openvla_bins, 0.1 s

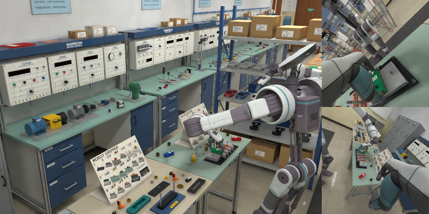R 882 -110 2635, 0 94 34, -93 12 -34, 22, tips 24 29 133, 25 88 135, 9 54 92. L 434 327 2342, 12 86 50, -82 -20 54, 52, tips 22 -9 153, 21 -107 154, 9 -56 78. Base. Camera 1169, 0 -94 -34

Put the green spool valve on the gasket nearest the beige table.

128 128 128 128 128 128 47 128 128 128 128 128 128 128 128 128 128 127 128 128 128 128 80 127 128 128 128 128 128 128 128 128 128 128 128
